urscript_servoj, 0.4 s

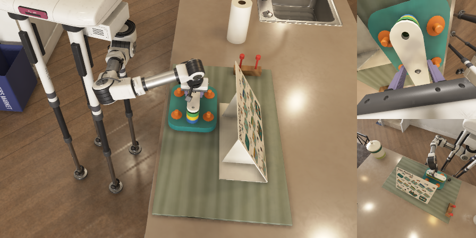R joints 81 97 -74 107 -58 97 -71, 635 -135 131, -8 33 -94, -97 -24 0, 53. Torso joints 635. Base. Camera 907 -1192 1226, -20 62 -76, 95 32 1
servoj([1.4118, 1.6970, -1.2848, 1.8690, -1.0205, 1.6996, -1.2470])
rq_move(131)
set_torso([0.635])
set_base([0.000, 0.000, 0.0000])

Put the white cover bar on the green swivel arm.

servoj([1.4146, 1.6844, -1.2973, 1.8784, -1.0351, 1.6896, -1.2485])
rq_move(154)
